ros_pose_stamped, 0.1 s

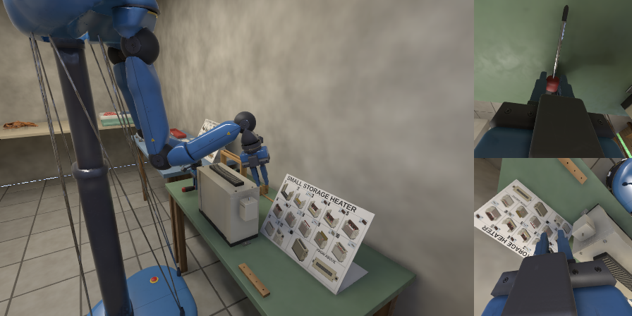R 407 -439 337, 24 -17 -96, -71 64 -29, 20. L 415 238 37, -4 0 -100, -3 -100 0, 26. Base. Camera -97 -1101 708, 49 81 -32, 86 -51 0
right_pose: {position: {x: 0.4073, y: -0.4385, z: 0.3368}, orientation: {x: -0.404, y: 0.902, z: -0.128, w: 0.075}}
right_gripper: {position: 0.0204}
left_pose: {position: {x: 0.4147, y: 0.2384, z: 0.0369}, orientation: {x: 1.000, y: -0.014, z: -0.022, w: 0.001}}
left_gripper: {position: 0.0263}
base: {forward: 0.0000, left: 0.0000, turn_left: 0.000}

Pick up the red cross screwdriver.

right_pose: {position: {x: 0.4070, y: -0.4387, z: 0.3368}, orientation: {x: -0.404, y: 0.902, z: -0.128, w: 0.076}}
left_pose: {position: {x: 0.4147, y: 0.2389, z: 0.0531}, orientation: {x: 1.000, y: -0.013, z: -0.023, w: 0.001}}
left_gripper: {position: 0.0000}
base: {forward: 0.0001, left: 0.0002, turn_left: 0.000}
